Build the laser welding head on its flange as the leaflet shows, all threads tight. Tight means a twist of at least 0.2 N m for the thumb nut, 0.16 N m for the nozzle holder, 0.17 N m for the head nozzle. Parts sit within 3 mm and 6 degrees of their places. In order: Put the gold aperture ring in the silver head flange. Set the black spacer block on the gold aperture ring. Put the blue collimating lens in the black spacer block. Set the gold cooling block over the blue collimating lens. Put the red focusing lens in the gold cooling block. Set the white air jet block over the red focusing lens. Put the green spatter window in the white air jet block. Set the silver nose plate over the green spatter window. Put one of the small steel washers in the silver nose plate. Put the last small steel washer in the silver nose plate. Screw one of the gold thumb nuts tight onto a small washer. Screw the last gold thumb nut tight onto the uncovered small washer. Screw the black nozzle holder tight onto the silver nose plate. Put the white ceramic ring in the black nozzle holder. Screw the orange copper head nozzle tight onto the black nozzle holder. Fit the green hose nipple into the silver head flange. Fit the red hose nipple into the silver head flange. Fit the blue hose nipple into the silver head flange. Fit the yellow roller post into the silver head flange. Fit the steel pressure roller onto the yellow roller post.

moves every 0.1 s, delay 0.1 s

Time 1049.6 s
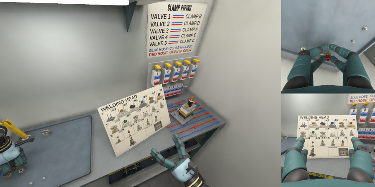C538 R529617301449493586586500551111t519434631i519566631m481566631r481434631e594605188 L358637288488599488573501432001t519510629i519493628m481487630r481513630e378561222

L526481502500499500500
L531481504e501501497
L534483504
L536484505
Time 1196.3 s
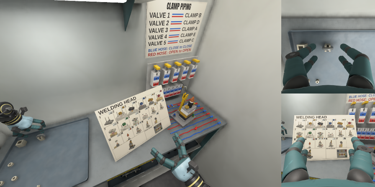C538 R529616301449493586586500551111t519434631i519566631m481566631r481434631e594605188 L347633328494598517593500536059t519538631i519462631m481463631r481538631e376558250

L498511503499499499500i500501500
L498513503499499499500
L497513503t500499500i500502500m500502500r500498500
L498514503499500500500i500501500m500501500r500499500
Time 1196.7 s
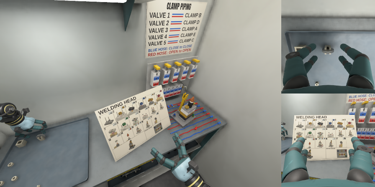C538 R529616301449493586586500551111t519434631i519566631m481566631r481434631e594605188 L346638329495599515593499537059t519538631i519463631m481463631r481537631e376559254

L498514503499500500500i500501500
L499514503t500495500i500507500m500507500r500493500
L499515502t500499500i500501500m500501500r500499500
L500513502t500495499i500507499m500507499r500493499
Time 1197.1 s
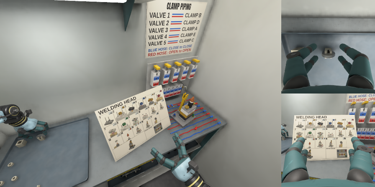C538 R529616301449493586586500551111t519434631i519566631m481566631r481434631e594605188 L345642330495599514593499537052t519535631i519466631m481466631r481534631e377560258

L499511501t500500499i500499500m500499500r500501500
L500509501t500501500
L500506500500500500500e502498507
L501503500
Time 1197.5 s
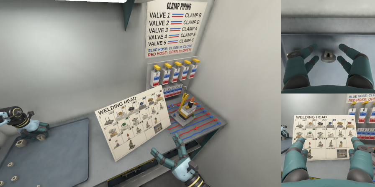C538 R529616301449493586586500551111t519434631i519566631m481566631r481434631e594605188 L345646330495599514593499537052t519535631i519466631m481466631r481534631e378560260

hold
L501500499
Lt500499500
hold
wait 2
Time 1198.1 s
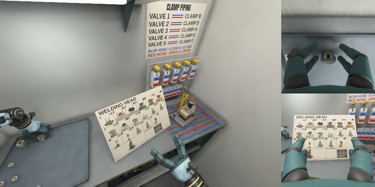C538 R529617301449493586586500551111t519434631i519566631m481566631r481434631e594605188 L345647331495599514593499537052t519534631i519466631m481466631r481534631e378561261

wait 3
Lt500498500i500503500m500503500r500497500
Lt500494499i500509499m500509499r500491499
Lt500498500i500503500m500503500r500497500
Lt500495499i500508499m500508499r500492499
Lt500496501i500504501m500504501r500501501
Li500504500
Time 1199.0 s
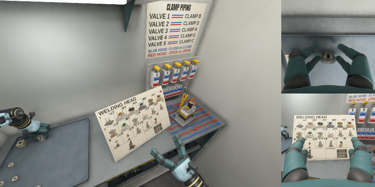C538 R529617301449493586586500551111t519434631i519566631m481566631r481434631e594605188 L345647331495599514593499537041t519530630i519472631m481472630r481529631e378561261

Lt500496500i500504500m500498500
Lt500495500i500505500m500498500
Lt500495500
Lt500495500i500504500
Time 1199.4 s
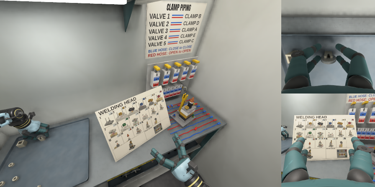C538 R529617301449493586586500551111t519434631i519566631m481566631r481434631e594605188 L345647331495599514593499537030t519524631i519477631m481471631r481531631e378561261

Lt500495500i500505500
Lt500495500
Lt500495500i500505500
Lt500495500i500505500
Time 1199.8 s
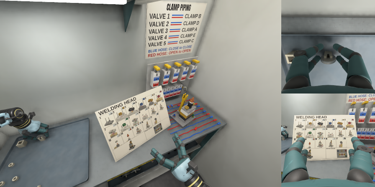C538 R529617301449493586586500551111t519434631i519566631m481566631r481434631e594605188 L345647331495599514593499537020t519518631i519482631m481471631r481531631e378561261

Lt500495500
Lt500495500i500505500
Lt500495500i500505500
Lt500495500
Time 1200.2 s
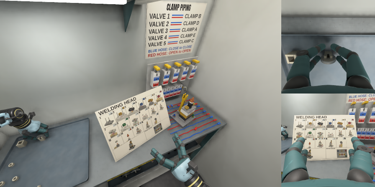C538 R529617301449493586586500551111t519434631i519566631m481566631r481434631e594605188 L345647331495599514593499537007t519511631i519488631m481471631r481531631e378561261

Lt500495500i500505500
Lt500495500i500505500
Lt500496500i500505500
Lt500498499i500502499m500503499r500496499
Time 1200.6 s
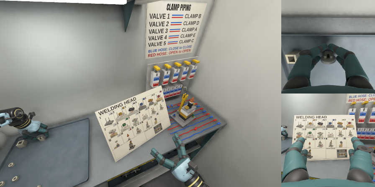C538 R529617301449493586586500551111t519434631i519566631m481566631r481434631e594605188 L345647331495599514593499537000t519506631i519492631m481471631r481531631e378561261

Lt500495497i500507496m500509498r500490498
Lt500498500i500503500m500505500r500495500
Lt500498500i500503499m500502500r500498500
Lt500495498i500507497m500506499r500493499
Lt500492496i500513494m500512497r500487497
Lt500491495i500514493m500513496r500486496
Lm500513497
hold
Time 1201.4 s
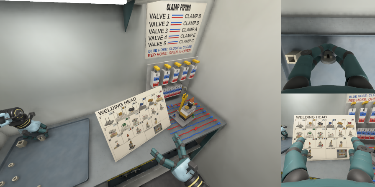C538 R529617301449493586586500551111t519434631i519566631m481566631r481434631e594605188 L345648331495599514593499537000t519505631i519493631m481473631r481528631e378561261

Li500513494r500487497
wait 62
L500498499
L500497499
L500495499
L501493499
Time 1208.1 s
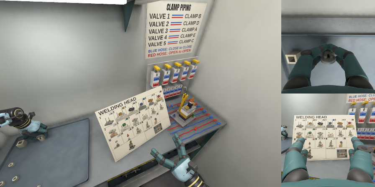C538 R529617301449493586586500551111t519434631i519566631m481566631r481434631e594605188 L345647331495599514593499537000t519505631i519494631m481473631r481528631e378561261

L501491499
L501490499
L501489499
L501489499
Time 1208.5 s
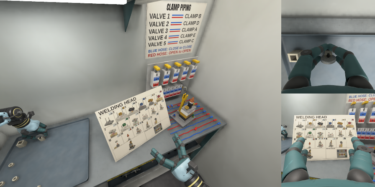C538 R529617301449493586586500551111t519434631i519566631m481566631r481434631e594605188 L345645331495599514593499537000t519505631i519494631m481473631r481528631e378560260

L501489498
L501489499
L501489499
L501489500
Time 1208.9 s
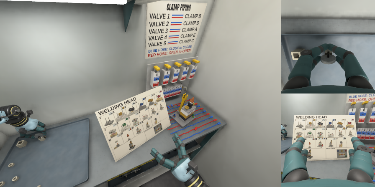C538 R529617301449493586586500551111t519434631i519566631m481566631r481434631e594605188 L345642331495599514593499537000t519505631i519494631m481473631r481528631e377560258

L502489499
L502489498
L502489497
L502489496
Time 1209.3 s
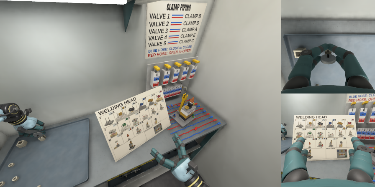C538 R529617301449493586586500551111t519434631i519566631m481566631r481434631e594605188 L345639330495599514593499537000t519505631i519494631m481473631r481528631e377559257

L503490497
L503492497
L502494497
L502495498
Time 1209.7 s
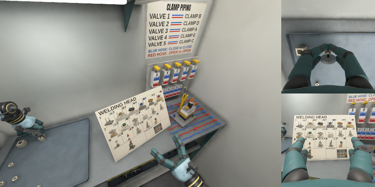C538 R529617301449493586586500551111t519434631i519566631m481566631r481434631e594605188 L346636330495599514593499537000t519505631i519494631m481473631r481528631e377559255

hold
hold
hold
hold
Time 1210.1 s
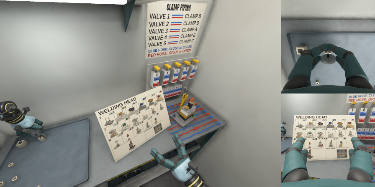C538 R529617301449493586586500551111t519434631i519566631m481566631r481434631e594605188 L346636330495599514593499537000t519505631i519494631m481473631r481528631e376559255

hold
L501499499
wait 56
L502496497
L504494495
L507490492
L509487490500499500500
L512484487
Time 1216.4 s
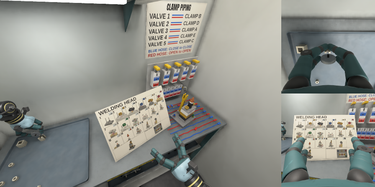C538 R529617301449493586586500551111t519434631i519566631m481566631r481434631e594605188 L347634328495599514593499537000t519505631i519494631m481473631r481528631e376558251

L514482485
L517479483500499500500
L520477482
L524475483500499500500
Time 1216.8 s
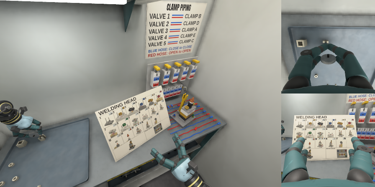C538 R529617301449493586586500551111t519434631i519566631m481566631r481434631e594605188 L352628323495599515593499538000t519505631i519494631m481473631r481528631e375557244

L527476485
L529477486499499499500
L531478488499498499500
L531478488
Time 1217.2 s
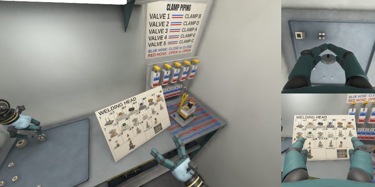C538 R529617301449493586586500551111t519434631i519566631m481566631r481434631e594605188 L359622320495599515592499539000t519505631i519494631m481473631r481528631e375556237

L531478488e501501485
L531478488
L531478489500499499500
L532478489
